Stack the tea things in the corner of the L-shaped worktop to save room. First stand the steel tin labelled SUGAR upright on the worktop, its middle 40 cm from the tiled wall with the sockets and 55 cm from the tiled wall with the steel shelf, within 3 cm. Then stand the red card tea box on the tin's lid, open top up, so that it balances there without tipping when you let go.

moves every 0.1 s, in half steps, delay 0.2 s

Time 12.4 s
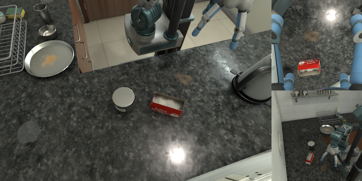C562 R579592367500600500529500404160t500407658i593500658m500593658r407500658e523548409

hold
R487502494
R470508484
R444514468
R423518457
R410520451
R407520449
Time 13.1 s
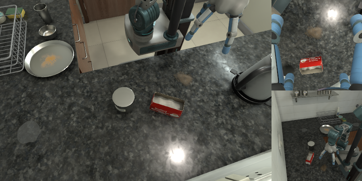C562 R568595361500600500529500404160t500407658i593500658m500593658r407500658e517548409

R405520449
R402522450
R403522448
R405524449
R406528447
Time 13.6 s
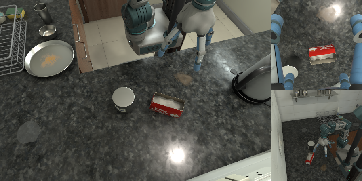C562 R542601347500600500529500404160t500407658i593500658m500593658r407500658e507548408

R405528449
R406530451e479504479
R408534452
R410540451
R411548454
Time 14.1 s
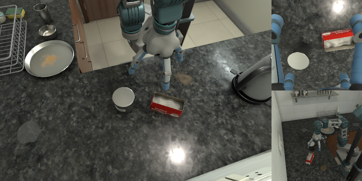C562 R519609334500600501530500404160t500407658i593500658m500593658r407500658e501549404

R418554457
R429560462
R445558471
R464548482
R483530490
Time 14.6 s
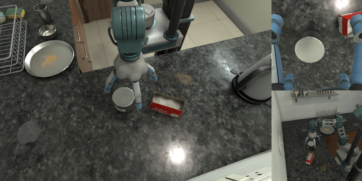C562 R497623323501600501529501404160t500407658i593500658m500593658r407500658e494552395

hold
hold
R500498500
Rt500501500i499500500m500499500r501500500
R495512498t500505500i495500500m500495500r505500500
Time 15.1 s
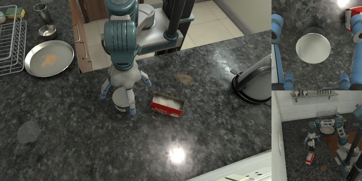C562 R494628321500600500529500404160t500407658i593500658m500593658r407500658e492554392

R487530494
R484548493t500505500i496500500m500496500r504500500
R484560493t500504500i496500500m500496500r504500500
R487564494t500503501i496500501m500496501r504500501
R493562497t500511503i482500504m500482504r518500504
